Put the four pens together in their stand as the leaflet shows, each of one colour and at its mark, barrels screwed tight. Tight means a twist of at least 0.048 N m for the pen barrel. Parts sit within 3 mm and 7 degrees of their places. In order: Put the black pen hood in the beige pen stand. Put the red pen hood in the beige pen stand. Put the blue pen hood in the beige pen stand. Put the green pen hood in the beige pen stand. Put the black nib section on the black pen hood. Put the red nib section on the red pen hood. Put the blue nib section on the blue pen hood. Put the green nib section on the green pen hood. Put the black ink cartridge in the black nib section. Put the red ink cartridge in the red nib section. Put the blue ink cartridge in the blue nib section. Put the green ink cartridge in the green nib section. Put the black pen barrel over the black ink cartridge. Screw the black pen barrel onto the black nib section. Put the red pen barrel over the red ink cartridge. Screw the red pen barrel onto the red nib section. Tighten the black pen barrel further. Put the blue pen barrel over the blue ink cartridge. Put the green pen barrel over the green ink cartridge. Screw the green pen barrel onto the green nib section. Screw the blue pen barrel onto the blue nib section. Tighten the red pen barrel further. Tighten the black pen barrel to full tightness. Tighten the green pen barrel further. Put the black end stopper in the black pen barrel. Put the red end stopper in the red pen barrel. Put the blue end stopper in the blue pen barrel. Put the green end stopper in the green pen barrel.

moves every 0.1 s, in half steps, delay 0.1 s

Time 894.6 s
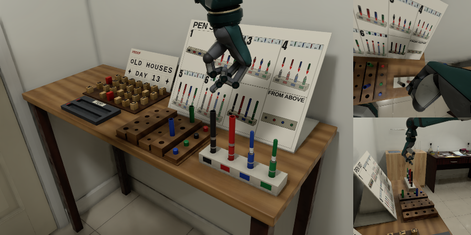C529 R518563398449586492585551513000t521544580i517548624m506543574e433494382

hold
Ri500501500
Rt500500507i499509502m500500504
Rt498492528i500528505m499502520
Rt496469542i501544503m499523542
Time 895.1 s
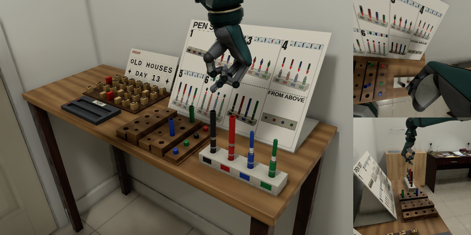C529 R518563399449586492585552513000t521544582i517550625m506543575e433495382

Rt495447533i506543498m500555544
Rt497453515i505526497m501552528
Rt499475502i503516496
Rt500491499i503510497m501517500
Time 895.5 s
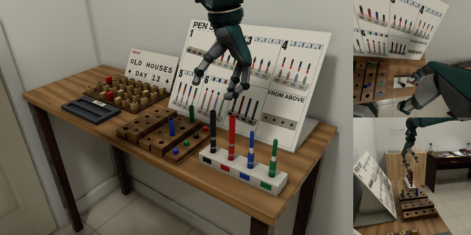C529 R518563399449586492585552513079t516499625i521596627m505589625e433495382

Rt500496499m501510499
hold
hold
R498502501498484501500t500511501i500485501m500488500
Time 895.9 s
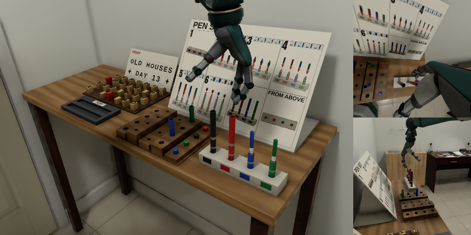C529 R518563399449586492585552513096t516489623i524606624m507606625e433495382

R495504504497468504500t500511501
R496506506496460506500t500514500i500487500m500488500
R499508507496460506500t499511500i500489500m500488500
R500512504496460506500t499512500i500488500m500488500
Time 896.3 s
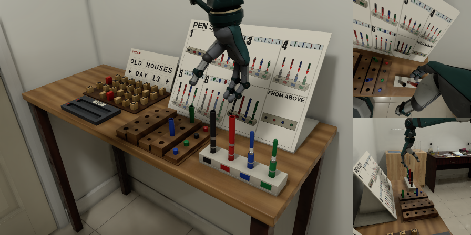C529 R517563399450584479579554530073t516502624i524589625m507592625e435498383

R499518503496460506500t500514500i500488500m500488500
R499524503496460506500t500512500i500488500m500488500
R499526503498460505500t500510500i500488500m500488500
R497528504498462505500t500509500i500495500m500489500
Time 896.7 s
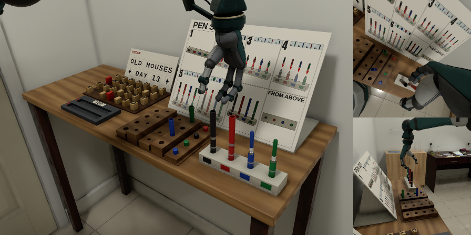C529 R517567399454582465567558547046t515516624i524576625m507579625e437502385

R497530504498462505500t500508500i500496500m500495500
R497532504499460503500t500503500m500496500
R497532504500460500500i500499500m500499500
R495528503500462500500t501504499i500496499m500496499
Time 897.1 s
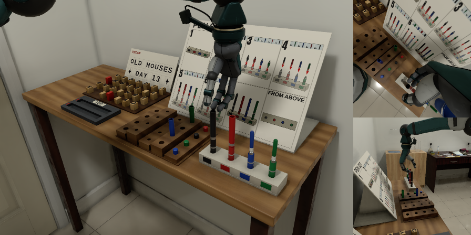C529 R517573399463580452549560563028t515525625i524568626m507569625e438506386

R495524503500462500500t500502500i500499500m500499500
R496522502500460500500t500501500
R496518500500462500500
R498512501500476500500m500501500
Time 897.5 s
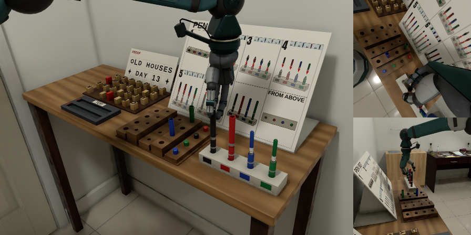C529 R517578399478580444529560574025t515527624i524567625m507567625e438505387

R498508501
hold
hold
R500500500
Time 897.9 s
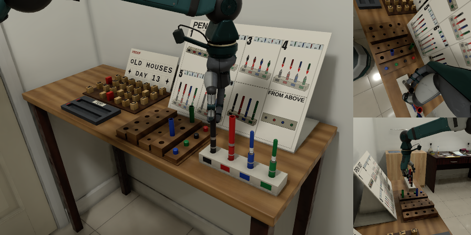C529 R517580399484580442521560577026t515527624i524567625m507567625e437505388

Rt500505500i500495500m500495500
hold
Rt500505500i500494500m500495500
Rt500504500i500494500m500495500
Rt500499500i500494500m500500499
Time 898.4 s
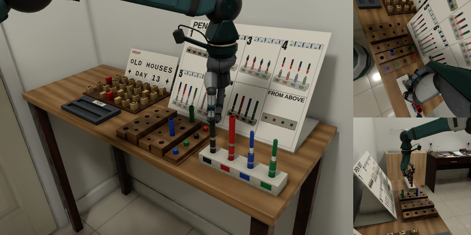C529 R517580399484580442521560577017t515530625i524562626m507563626e437505388

Rt500503499i500498499m500498499
Rt501509497i499497498m500496498
Rt501512497i499496498m500495499
Ri499495498m499494498
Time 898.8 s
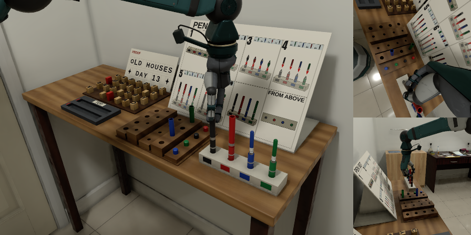C529 R517580399484580442521560577015t515531624i524559625m507562625e437505388

Rt500509498
hold
R497500499500500500500
R493504499501500493500
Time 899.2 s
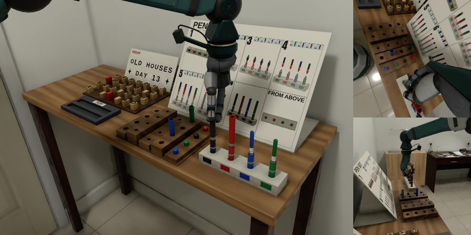C529 R517580400484580442521560577013t516533624i524559625m506562625e437504388

R488506497503500488500
R483504497504500485500t500509497
R482504495504500485500t500511497i499495499m500494498
R482506495504500485500t500512497
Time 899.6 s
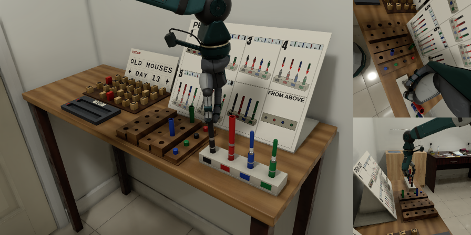C529 R515581400490582443526557578013t515532624i524558625m506561625e433497387

R484506494503500488500t500513496
R491506495501500493500i499495498
R496506495m501494497
hold
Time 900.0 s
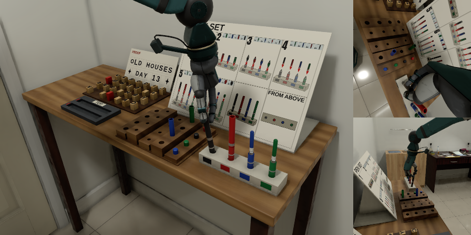C529 R513581399498584445531553579012t515533624i524558625m505561625e428489386

hold
Rt502513496m500494498
hold
hold
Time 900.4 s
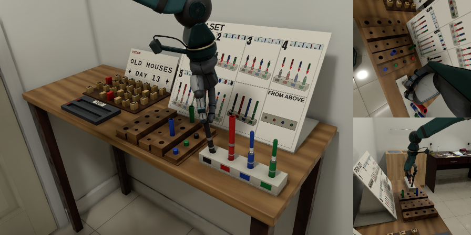C529 R512581399499584445531552579011t515533624i524558625m506561624e428488386

R493506495502500495500
R488508493502500490500
R488508493501500493500
hold
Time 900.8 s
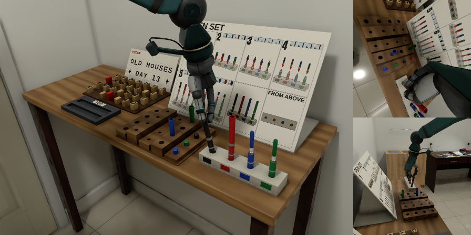C529 R511581399502584446533550580011t515534624i524558625m506561624e425486385

hold
R494506492499500503500
R494508492
hold
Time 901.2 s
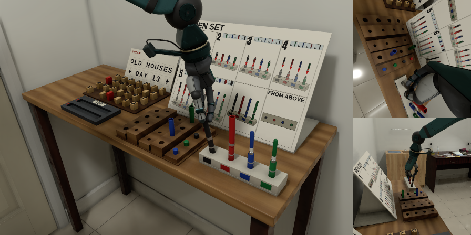C529 R512581400504584447534549580011t514534623i524557624m506562624e424484385

hold
hold
hold
hold
hold
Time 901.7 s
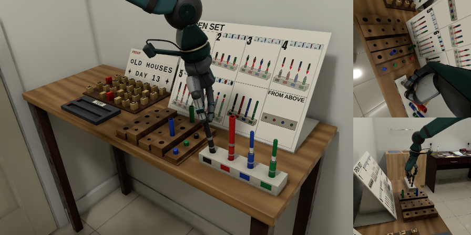C529 R512581399505584447534549580011t514534623i524557624m505562624e424484385

hold
hold
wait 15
R492508493500504504500
R494506492502510504500
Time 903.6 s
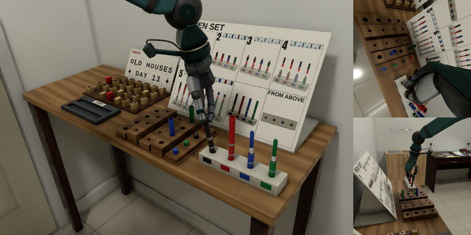C529 R512581399504584447534549580011t514534623i524557624m505562624e424484385

R494506492502512504500
R494506492502514504500
R494506492503516505500
R495506494503516505500
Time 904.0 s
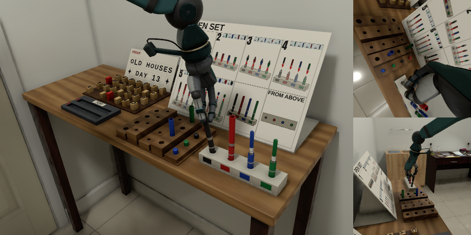C529 R512581399500586448541547578011t513534623i524557624m505563624e425485385

R494508492502516504500
R494508492502514504500
R494508492502510504500
hold
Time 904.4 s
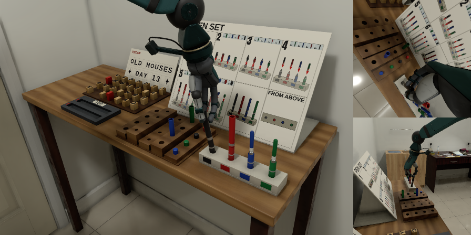C529 R512581399494587451548546575010t513535623i524557624m505563624e425485385

hold
hold
R492506493500504504500
R492506493500508504500
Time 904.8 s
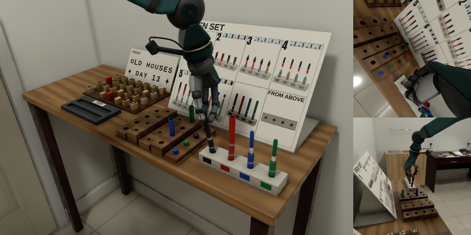C529 R512581399493587451550545574010t513535623i524557624m505563624e425485385

R494506492503512505500
R494506492503514505500
R494506492503516505500
R494508492502516504500
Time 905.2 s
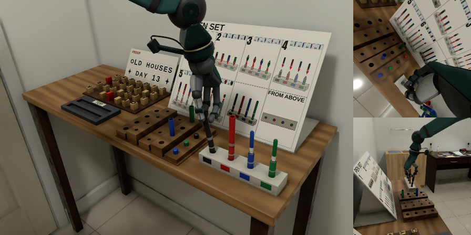C529 R512581399488588454556544570010t513535623i524557624m506563625e425485384

R494508492502516504500
R494506492502516504500
hold
R492508493500504504500
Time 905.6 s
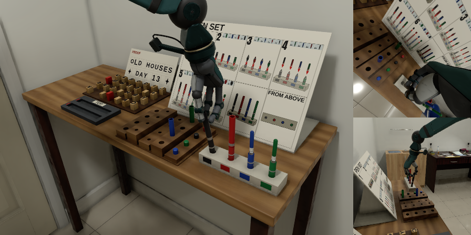C529 R512581399484589457562543566010t513535623i524557624m506563625e426485384

hold
hold
R494508492500504504500
R494508492500510504500
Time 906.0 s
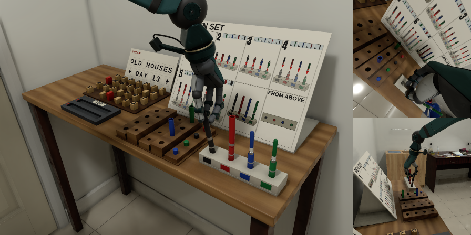C529 R512581399484589457563543565010t513535623i524558624m506563624e426485384

R494508492503514505500
R494508492503514505500
R494508492503514505500
R494508492503516505500
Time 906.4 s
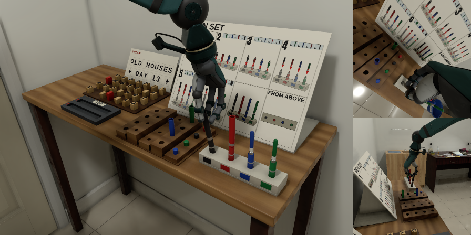C529 R512581399480590461568542560010t513535623i524557624m506563624e426486384

R494508492503516505500
R494508492502516504500
R492508493502510504500
hold
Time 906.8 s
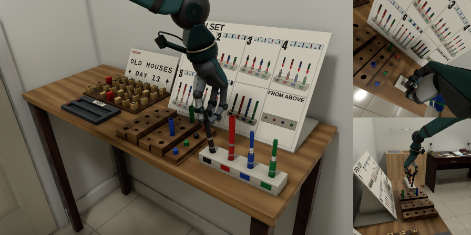C529 R512581399475591465574541554010t513535623i524558624m506564625e426486383

hold
R492508493500504504500
R492508493500508504500
R492508493503512505500
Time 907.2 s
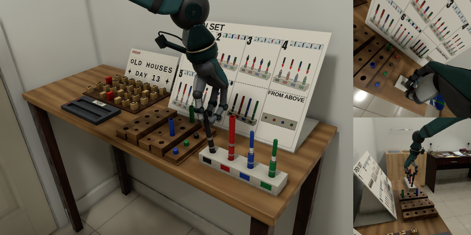C529 R512581399475591466575540553010t514536623i524558625m506564625e426486383

R492510493503516505500
R492510493503516505500
R492510493503516505500
R494510492503516505500
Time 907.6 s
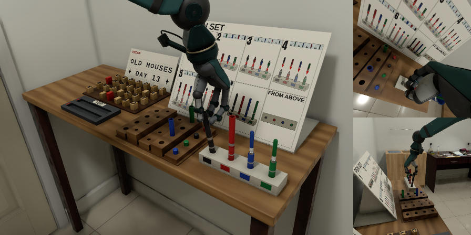C529 R512581399471591471580540546010t514536623i524558625m506564625e426486383

R494508492503514505500
R492510493501510506500
R493510495500504504500
hold
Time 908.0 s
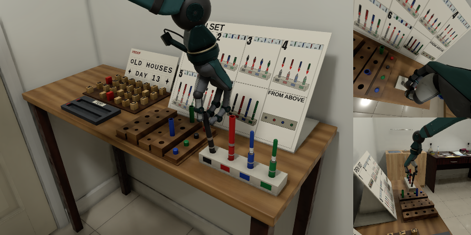C529 R512581399469592475583539540010t514536623i524558625m506564625e426486382

hold
hold
hold
hold
